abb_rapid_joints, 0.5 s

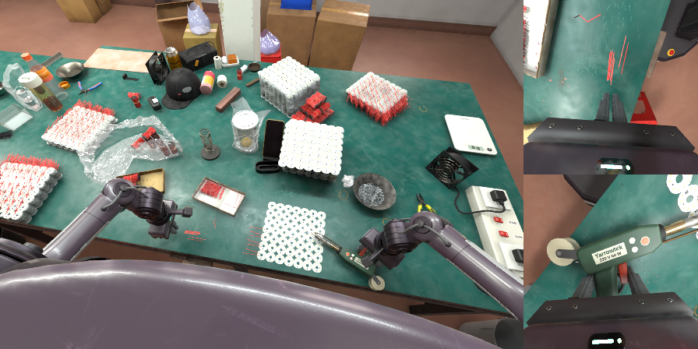R joints 20 49 -55 83 -57 -34 138, 373 -292 767, 0 -1 -100, 62 78 -1, 55. L joints -15 40 -3 90 -65 -47 171, 318 363 788, 0 -1 -100, -99 -13 0, 5. Torso joints 871. Base. Head 12 58. Camera 121 14 1567, 52 11 -85, 21 -98 0
T_ROB_R: MoveAbsJ [20.5,49.1,-55.0,82.7,-56.9,-34.4,137.7], vmax, fine, tool0;
T_ROB_R: g_MoveTo 55.3;
T_ROB_L: MoveAbsJ [-14.7,40.1,-3.1,90.2,-65.1,-47.4,171.2], vmax, fine, tool0;
T_ROB_L: g_MoveTo 5.2;
Set_torso [870.5];
Set_base [0.0,0.0,0.0];
Set_head [12.0,57.9];

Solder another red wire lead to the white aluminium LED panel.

T_ROB_R: MoveAbsJ [20.4,49.1,-55.0,82.9,-56.7,-34.4,137.7], vmax, fine, tool0;
T_ROB_R: g_MoveTo 44.7;
T_ROB_L: MoveAbsJ [-15.0,35.2,-0.7,86.2,-60.2,-50.1,162.6], vmax, fine, tool0;
T_ROB_L: g_MoveTo 7.6;
Set_base [-0.1,-0.1,0.0];
Set_head [11.9,57.9];
